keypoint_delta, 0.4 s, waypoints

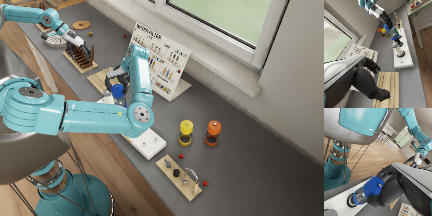R -196 715 779, -1 100 -3, -94 0 34, 49, tips 15 13 124, 24 78 126, 7 78 126. L -419 714 1026, 0 100 0, -98 0 18, 62, tips 15 -8 125, 24 -85 126, 6 -85 126. Base. Camera 948, 0 73 68, 100 0 0

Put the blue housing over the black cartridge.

R500510499486500506514500496t502527495i498485498m500487497 L500500500t500500500i500499500m500500500 B500500500
